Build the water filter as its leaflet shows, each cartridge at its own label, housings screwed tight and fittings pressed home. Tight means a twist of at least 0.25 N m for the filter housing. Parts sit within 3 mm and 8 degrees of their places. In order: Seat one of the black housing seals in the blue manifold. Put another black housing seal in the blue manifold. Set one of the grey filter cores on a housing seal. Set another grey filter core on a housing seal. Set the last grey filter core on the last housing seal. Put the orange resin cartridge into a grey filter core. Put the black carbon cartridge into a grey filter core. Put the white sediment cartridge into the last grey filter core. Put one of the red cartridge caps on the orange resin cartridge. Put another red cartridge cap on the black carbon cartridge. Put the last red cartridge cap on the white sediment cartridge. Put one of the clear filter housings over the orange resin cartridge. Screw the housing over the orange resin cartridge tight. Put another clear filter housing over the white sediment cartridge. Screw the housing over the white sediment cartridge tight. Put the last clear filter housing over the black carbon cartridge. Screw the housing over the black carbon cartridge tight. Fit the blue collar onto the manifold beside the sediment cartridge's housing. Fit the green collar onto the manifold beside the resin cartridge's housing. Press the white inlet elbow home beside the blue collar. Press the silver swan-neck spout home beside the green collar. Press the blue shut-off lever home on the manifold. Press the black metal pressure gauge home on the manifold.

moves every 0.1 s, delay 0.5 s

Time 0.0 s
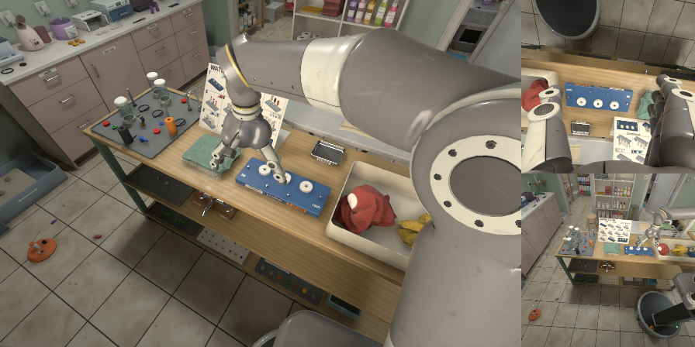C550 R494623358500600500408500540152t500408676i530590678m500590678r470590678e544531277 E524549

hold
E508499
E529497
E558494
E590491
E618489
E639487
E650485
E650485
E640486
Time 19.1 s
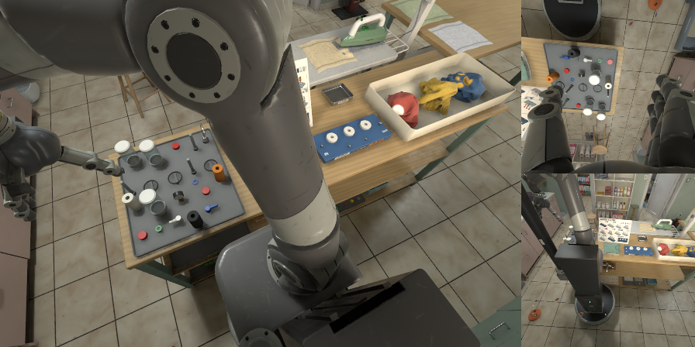C560 R399619310500600500410500456152t500408676i530590678m500590678r470590678e493527295 E474560

hold
B500500500
Rt500504500i500496500m500496500r500496500
R503503502501501501500t500512500i500488500m500488500r500488500
R507508505503502501500
R513519509505503502500t500510499i500490499m500490499r500490499
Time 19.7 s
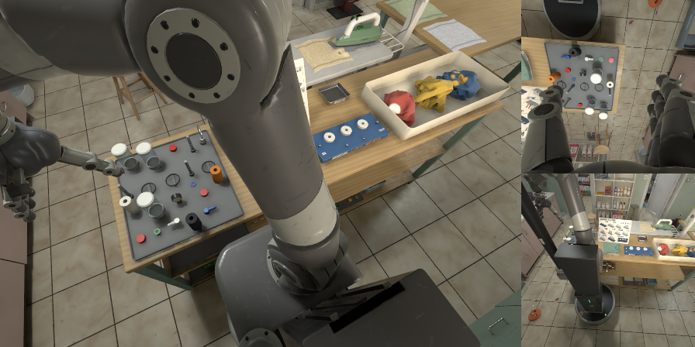C560 R398620310500600500410500456152t500408676i530590678m500590678r470590678e493527295 E474560

R518532513507504503500t500508499i500490499m500490499r500490499
R521541516509505504500t500507500i500489500m500489500r500489500
R522544517510505504500t500506500i500495500m500495500r500495500
R523545517510505504500t500507500i500495500m500495500r500495500
R523545517510506504500t500502500i500499500m500499500r500499500
R522544517510505504500t500502501i500495501m500495501r500495501
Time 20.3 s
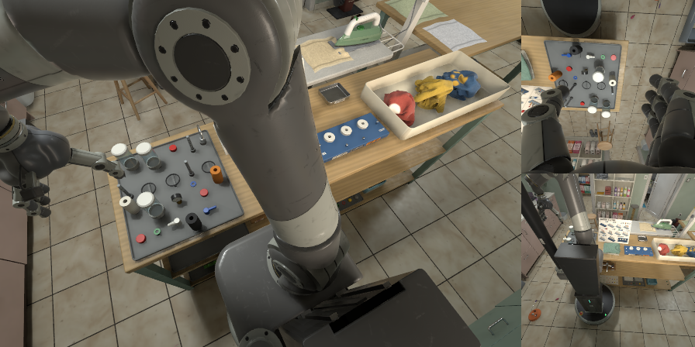C560 R401624312498600504409500459135t500420676i530577678m500577678r470577678e496526294 E474560

R520540515509504503500t500500499i500498500m500498500r500498500
R514530510507503502500t500503499i500499500m500499500r500499500
R508518505504502501500t500509500i500496500m500496500r500496500
R504509502502501501500t500503500i500501500m500501500r500501500
R502503501t500504500i500498500m500498500r500498500
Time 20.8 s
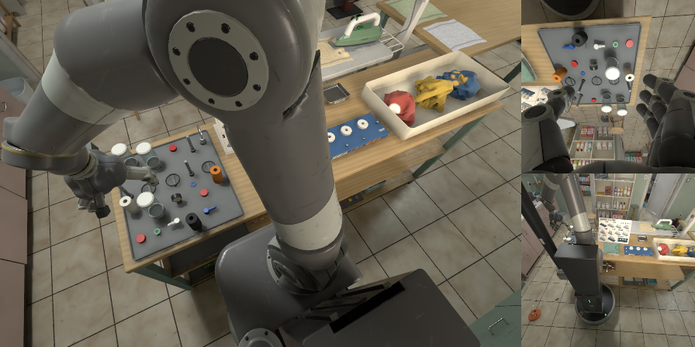C560 R413648322493597522405500469115t500429676i530567678m500567678r470567678e498525292 E474560

Rt500499500i500502500m500502500r500502500
R500500500
hold
hold
hold
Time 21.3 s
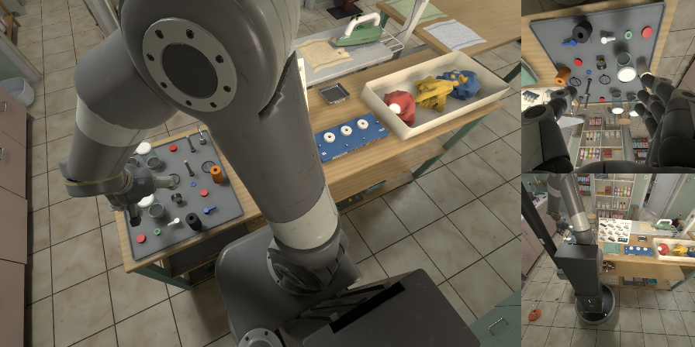C560 R420662327491594532403500474107t500434676i530564678m500564678r470564678e494527293 E474560

R500496501
R500493502t500505500i500497500m500497500r500497500
R498499509498502499500t500512500i500489500m500489500r500489500
R496509517496503499500i500489500m500489500r500489500
R494523527494505499500i500489500m500489500r500489500
R493532534492506498500t500505500i500488500m500488500r500488500
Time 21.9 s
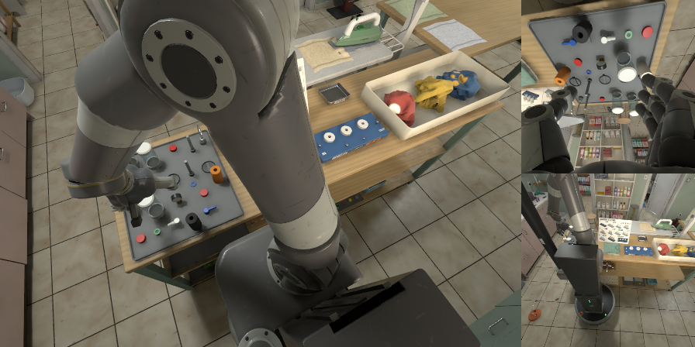C560 R420662327491594533403500474109t500433676i530565678m500565678r470565678e494526293 E474560

R493536538491506498500t500504500i500489500m500489500r500489500
R492537539491507499500t500505500i500495500m500495500r500495500
R493538539491507500500t500507500i500496500m500496500r500496500
R493538538492507500500t500501500
R493540536492506500500t500509499i500493499m500493499r500493499
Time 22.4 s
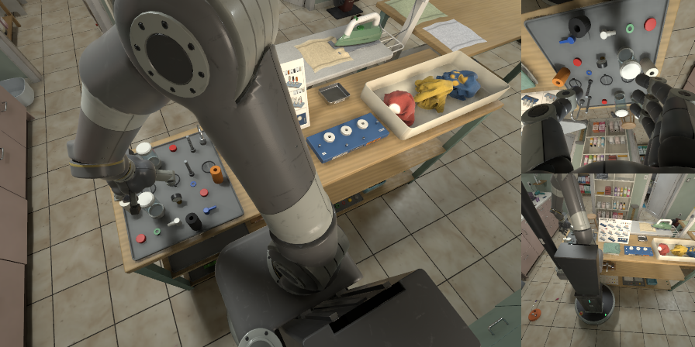C560 R418666334494596528402500479088t500443676i530554678m500555678r470555678e490529299 E474560

R494541533492505500500t500505500i500499500m500499500r500499500
R495542528494505501500
R496541523496504501500t500502500i500502500m500502500r500502500
R498532513498503501500
R499520504
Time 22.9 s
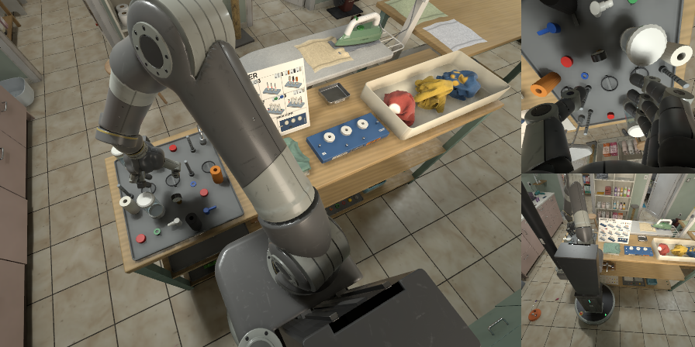C560 R414687355500599511400501492072t500449676i530544678m500544678r470544678e478546323 E474560

R499509500
R500503499
hold
R500500500
hold
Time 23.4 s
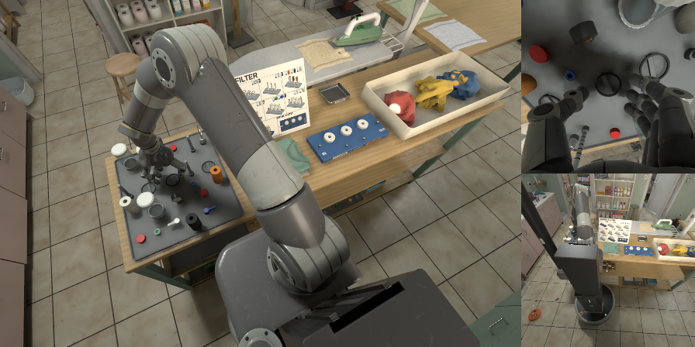C560 R412710368501600500400501500065t500454676i530543678m500543678r470543678e472566341 E474560

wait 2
R500506500499500500500
R500513500
R501515501
R501512500
R500506500
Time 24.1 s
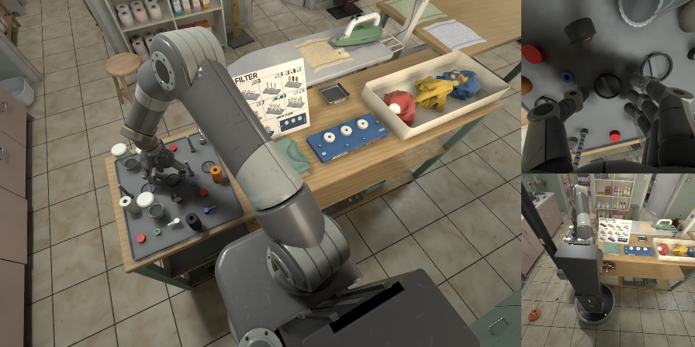C560 R412711369500600501400500500065t500455676i530543678m500543678r470543678e471568341 E474560

R500502500
hold
Rt500504500i500496500m500496500r500496500
Rt500505500i500495500m500495500r500495500
Rt500505500i500495500m500495500r500495500
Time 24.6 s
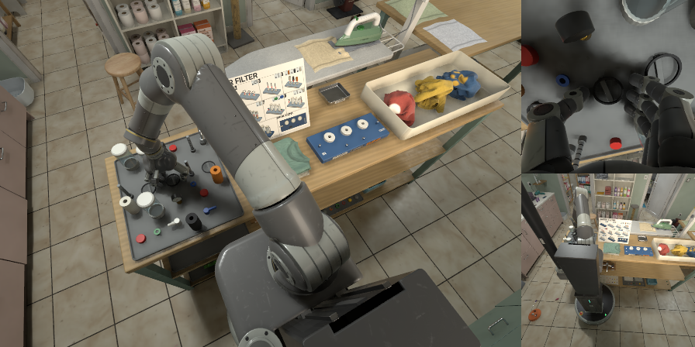C560 R412717369500600500400500500065t500455676i530543678m500543678r470543678e470572343 E474560

Rt500501500i500500501m500500501r500500501
Rt500501500i500499500m500499500r500499500
Rt500502500
hold
hold
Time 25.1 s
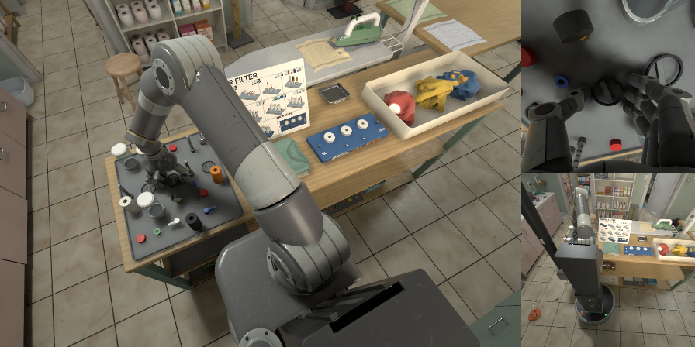C560 R412717369500600500400500500059t500458676i530540678m500540678r470540678e469572343 E474560

hold
R500492500i500499500r500499500
R500483500
R501471500m500498500
R504460500
R509449503
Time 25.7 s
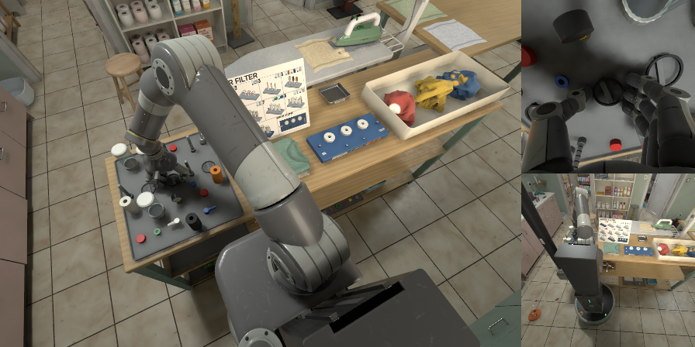C560 R412717369500600500400500500056t500460676i530539678m500539678r470539678e469572343 E474560

R517444506t500501500i500499500r500499500
R526446509499502500500
R536452513499503499500
R545462516499504499500t500501500
R552472518499504499500m500499500
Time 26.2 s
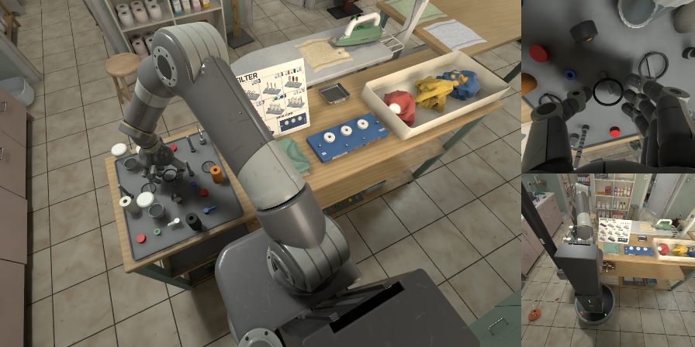C560 R412705369500600500400500500055t500460676i530538678m500538678r470538678e474564340 E474560

R557483520499504499500
R559491520499505499500t500501500
R560498520499505499500i500499500r500499500e531492500
R559502521500504500500m500499500
R559506521500504500500
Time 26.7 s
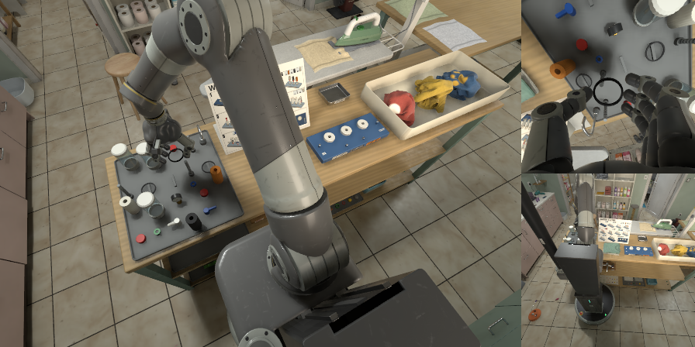C560 R428678374500600500400500504054t500460676i530537678m500538678r470537678e492545333 E474560

R559509520500504499500t500502500
R558512519500505499500
R558512520500505499500m500499500
R558512520500504499500i500499500m500498500r500499500
R558512520500504500500
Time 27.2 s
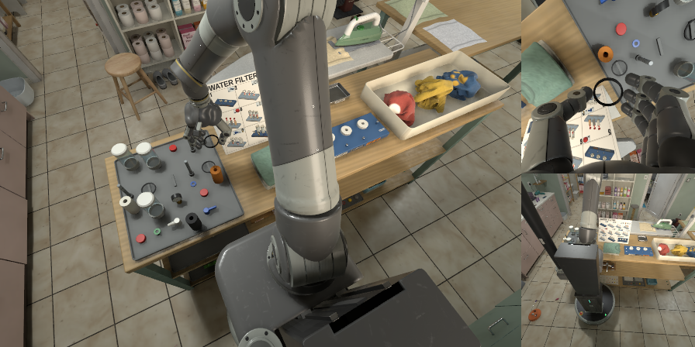C560 R460674385499600500401499512053t500461676i530537678m500537678r470537678e510538331 E474560

R557512520500504500500
R558511520500504499500i500499500r500499500
R558511520500504499500
R558512519501505500500
R558512519501505500500
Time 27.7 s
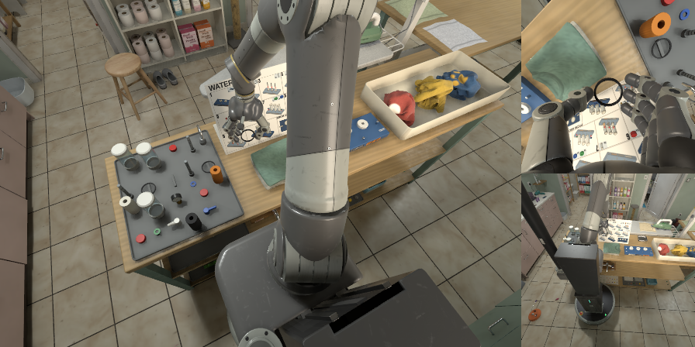C560 R493680396500600499402500520051t500462676i530536678m500537678r470536678e522540335 E474560

R558511520500504499500
R558512520500504499500i500501500r500501500
R558512520501504500500i500499500r500499500
R558512520501504500500
R558511519500505499500i500501500r500501500
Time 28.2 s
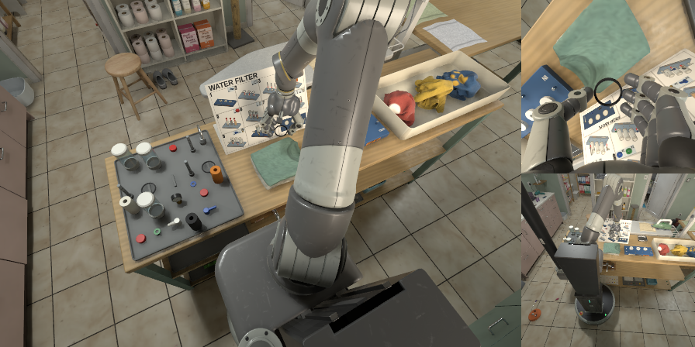C560 R525686407500600499404500528050t500462676i530535678m500536678r470535678e537546341 E474560

R557512520500504499500i500499500m500499500r500499500
R557512520501504500500
R558512520501505500500i500499500r500499500
R558511519501504499500t500501500
R558512520501504499500m500499500
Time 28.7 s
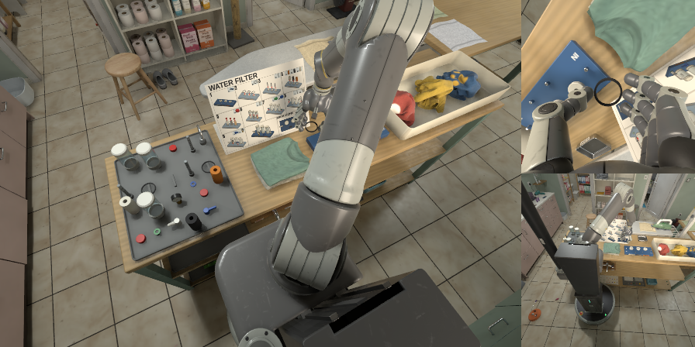C560 R557693419500600499407500535050t500462676i530535678m500536678r470535678e552557347 E474560

R556512519501504499500t500500499i500502500m500500499r500501500
R550512517501504499500t500501500i500499500m500499500r500499500
R543510515501503500500
R532509511501502500500i500499500
R521509507501502499500
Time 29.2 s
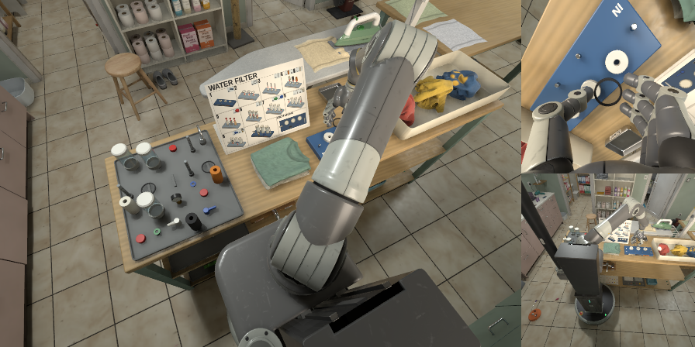C560 R589699429500600498410501543050t500462676i530534678m500536678r470534678e565574353 E474560

R510506505
R503503503t500501500m500499500
R501501501
R501500500
hold
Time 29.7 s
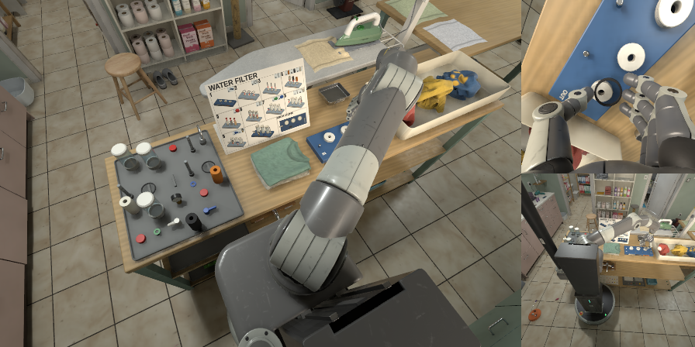C560 R613705437499600499413500549049t500463676i530534678m500535678r470534678e574599357 E474560

Rm500498500
hold
hold
R500503499
R500507498t500501500
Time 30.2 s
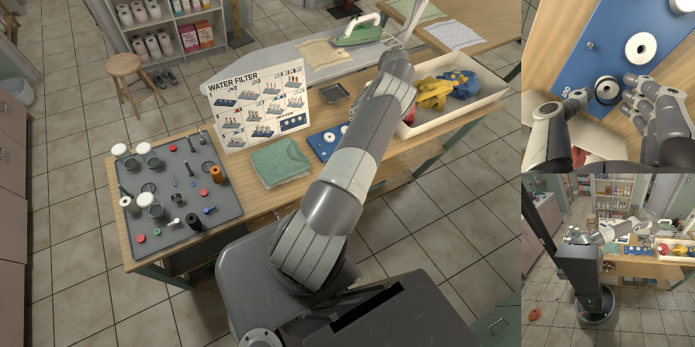C560 R618708439500600499413501550048t500463676i530534678m500535678r470534678e575604358 E474560

R500509498
R500507499
R500504500t500499500i500502500m500502500r500502500
Rt500495500i500506500m500506500r500506500
Rt500492500i500508500m500508500r500509500
Ri500507500m500507500
hold
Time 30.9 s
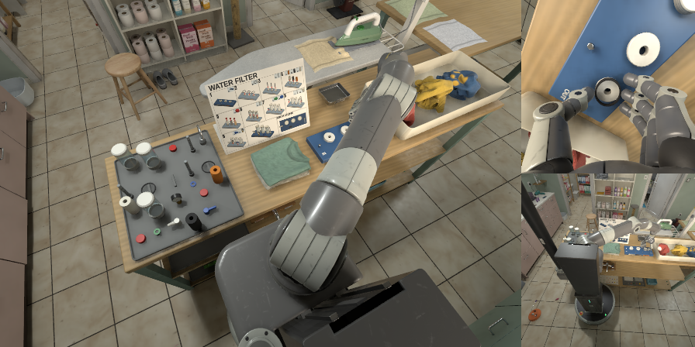C560 R618710439500600499413501550047t500464676i530534678m500534678r470534678e575605358 E474560

hold
hold
hold
hold
hold
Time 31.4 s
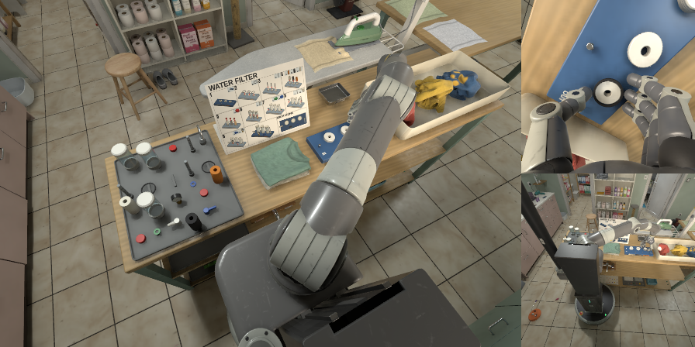C560 R618711439500600499413501550059t500458676i530541678m500541678r470541678e575606358 E474560

hold
hold
hold
hold
hold
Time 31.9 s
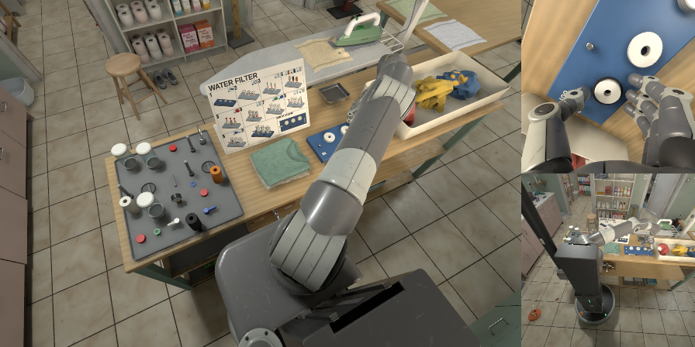C560 R618711439500600499413501550063t500456676i530542678m500542678r470542678e575606358 E474560

hold
R499492499
R496483498t500499500
R484475494
R469473489
R457475485e489446488
R450480482
R446484480
R442487480
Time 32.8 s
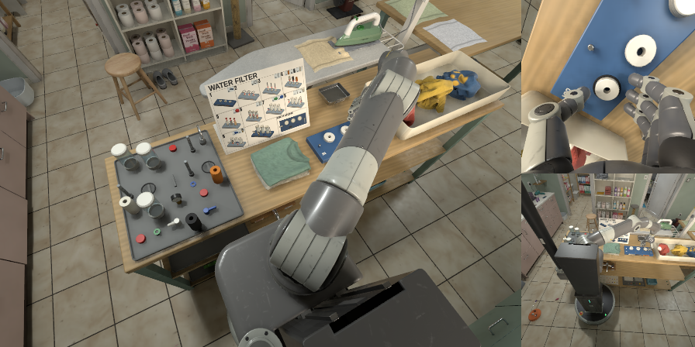C560 R616706438500600500413501550063t500456676i530542678m500542678r470542678e575602357 E474560

R439490479
R440492478
R440493478
R440493479
R439494479
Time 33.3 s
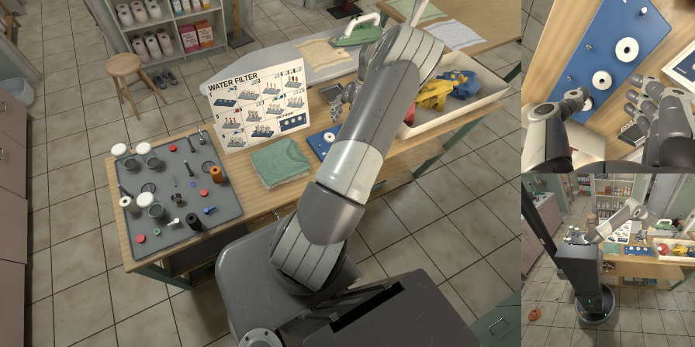C560 R591695429501600500413501550063t500456676i530542678m500542678r470542678e567573351 E474560

R439496479
R440496479
R440496479500500501500
R440497478
R440498478
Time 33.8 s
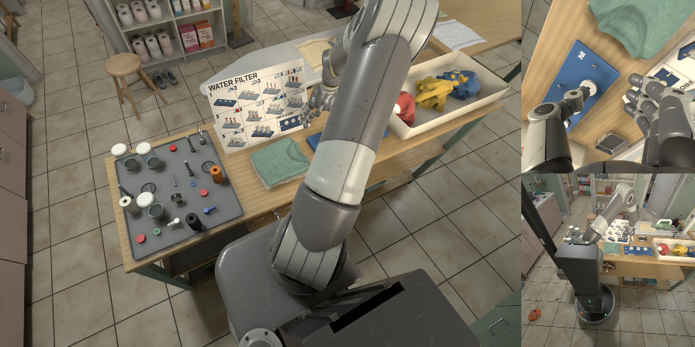C560 R561691418501600500413501550063t500456676i530542678m500542678r470542678e552556345 E474560

R440498479
R440498479
R440498479
R439499479
R439500478
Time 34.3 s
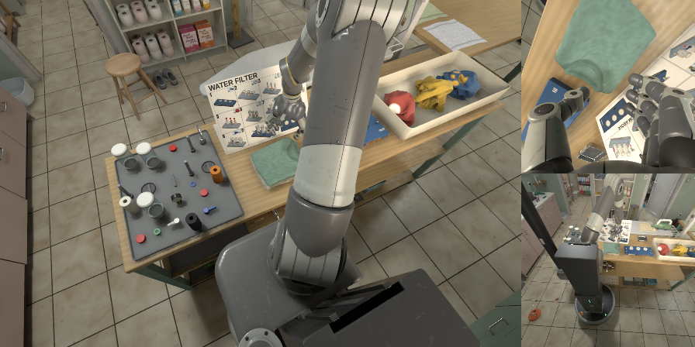C560 R527689406500600500413500550063t500456676i530542678m500542678r470542678e535546341 E474560

R440500479
R440500479
R440500478
R440501479
R440502479
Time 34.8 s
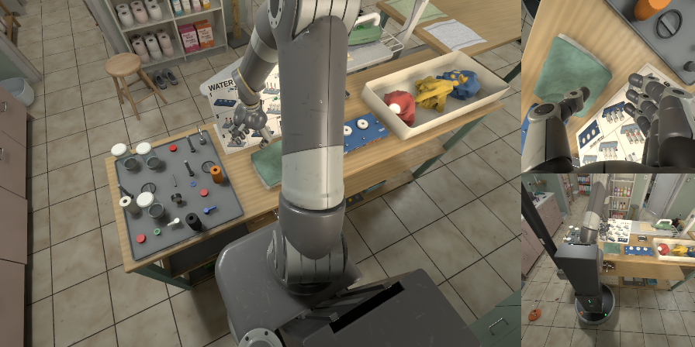C560 R493688395500600500413500550063t500456676i530542678m500542678r470542678e518542337 E474560

R440503479
R440504478
R440505478
R440506479
R440508479e468518498
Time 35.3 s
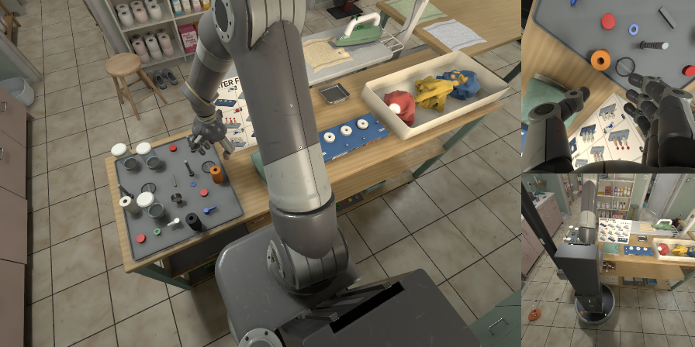C560 R457688382500600500413500550063t500456676i530542678m500542678r470542678e500543334 E474560

R441511479
R442515480
R443518480
R451525482
R462532486
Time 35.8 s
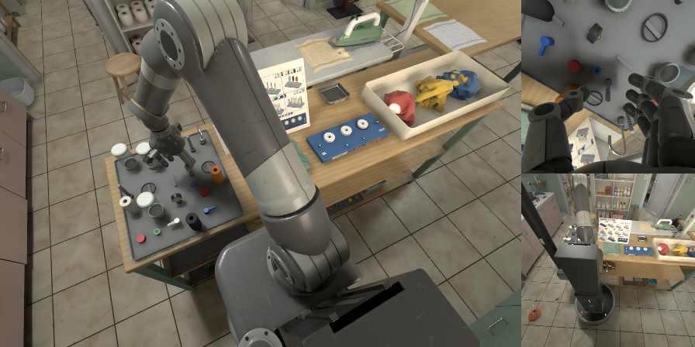C560 R423691370501600500413501550063t500456676i530542678m500542678r470542678e481550332 E474560

R478530492
R492522498
R500512501
R502506501
hold
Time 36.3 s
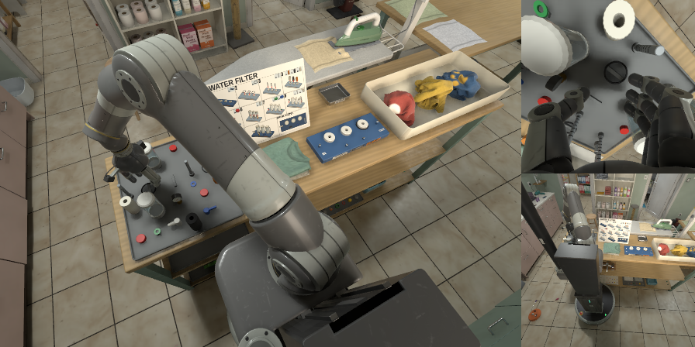C560 R393702359501600500413501550063t500456676i530542678m500542678r470542678e462565330 E474560

hold
hold
R500500500
hold
hold
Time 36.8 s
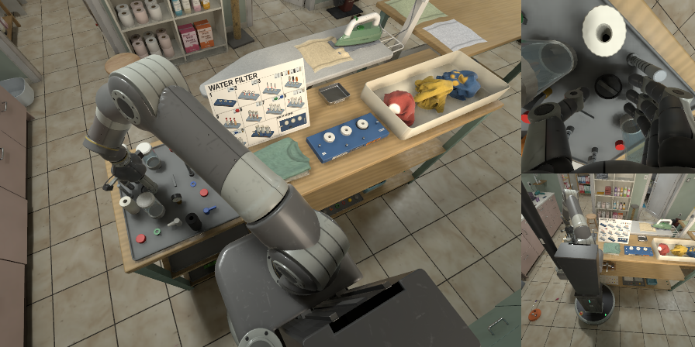C560 R389711358500600500413500550063t500456676i530542678m500542678r470542678e455574330 E474560

hold
R500506501
R500513501
R500515501
R500513500
R500507500
hold
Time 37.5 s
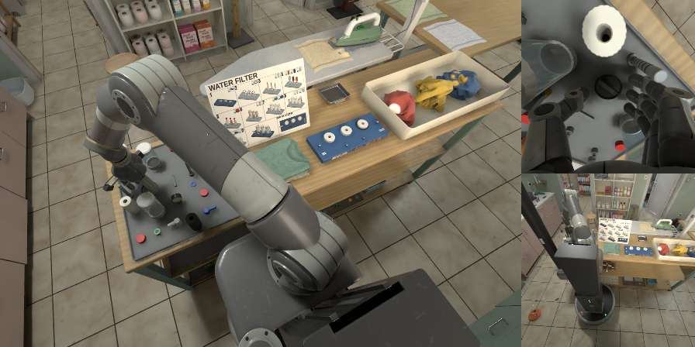C560 R389711358500600500413500550063t500456676i530542678m500542678r470542678e455574330 E474560

hold
Rt500505500i500496500m500495500r500496500
Ri500495500r500495500
Rt500505500i500495500m500495500r500495500
Rt500502500i500499500m500499500r500499500
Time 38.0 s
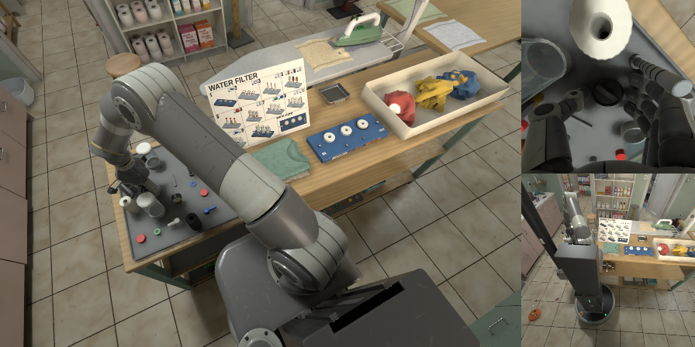C560 R389718358500600500413500550063t500456676i530542678m500542678r470542678e453578331 E474560

hold
Rt500502500i500499500m500498500r500499500
Ri500499500r500499500
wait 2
R501492500i500499500r500499500
R503482500t500502500
R511468504m500498500
R522459508
R536460513i500499500r500499500
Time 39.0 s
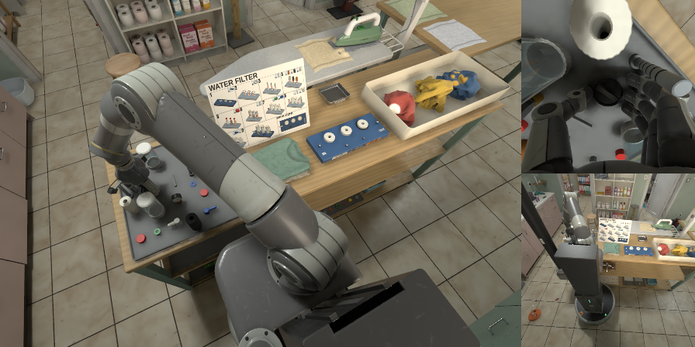C560 R389717358500600500413500550053t500461676i530538678m500537678r470538678e454578331 E474560

R547466516
R554473518
R557479519
R559484520i500499500r500499500
R560487521
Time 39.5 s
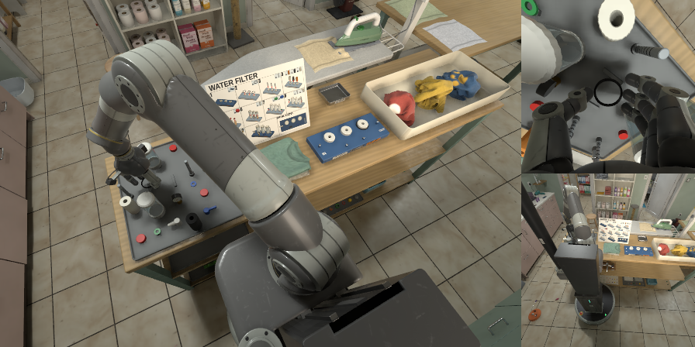C560 R394705360500600500413499550051t500462676i530537678m500536678r470537678e460568330 E474560

R560490521m500499500
R560491520t500501500
R559493520
R559494521
R560495521m500498500
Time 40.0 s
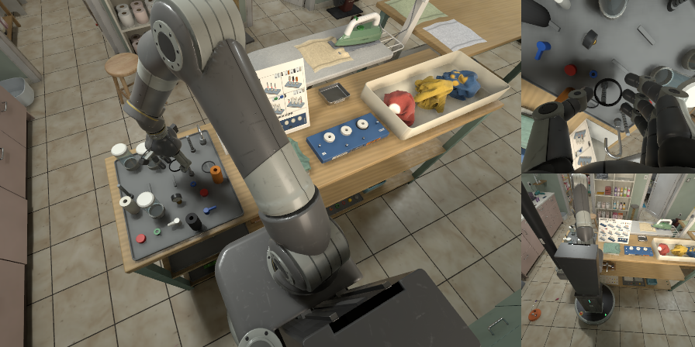C560 R426690371499600500413499550050t500462676i530536678m500536678r470536678e481550331 E474560

R560496521t500500499m500500499
R560497520t500501500m500499500
R560498521t500500499m500501500
R560499520
R560499520
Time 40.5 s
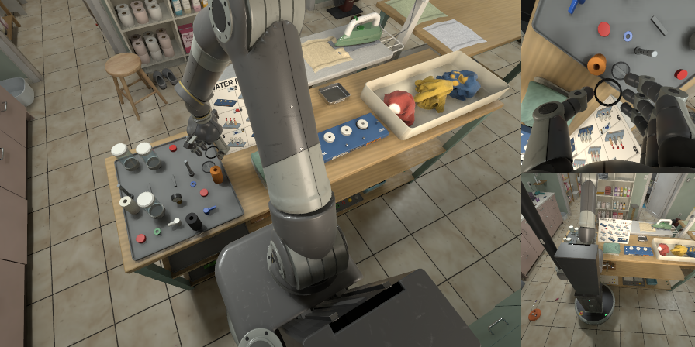C560 R456686381499600500413499550050t500463676i530536678m500536679r470536678e500542333 E474560

R560499521t500501500i500499500m500498500
R560500521
R560501520
R560501520e532508506
R560501521
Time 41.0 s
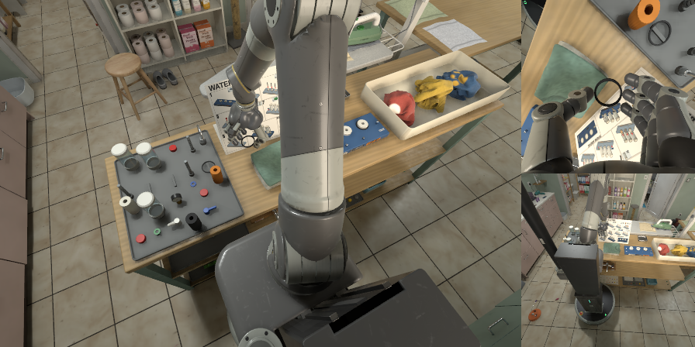C560 R493684393499600500413500550050t500463676i530536678m500536678r470536678e517540334 E474560

R560502521
R559504520
R560505520
R560505520
R560507521
